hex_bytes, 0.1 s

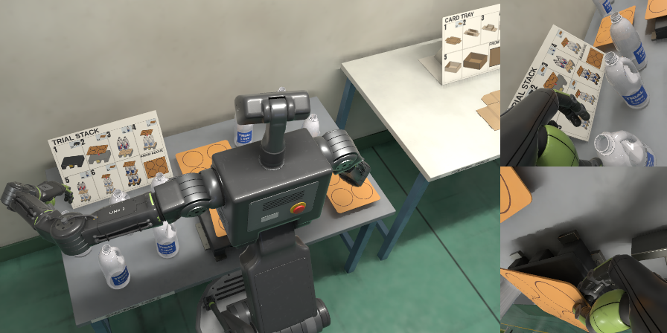R 113 1562 1113, -70 -1 -72, 0 100 0, 0, tips 16 42 123, 22 56 124, 6 55 124, -10 43 56, -22 42 51. L -578 1401 897, 0 100 0, -45 0 -89, 51, tips 15 -14 124, 24 -80 126, 6 -80 125, -10 -40 66, -21 -39 60. Base. Camera 1684, 3 79 61, 100 -4 0

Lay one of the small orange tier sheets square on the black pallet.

80480E8017F47B280CFFF800800800800800800800800800800800800800800800800800800800800800777800800800800800800800800800800800800800800800800800800
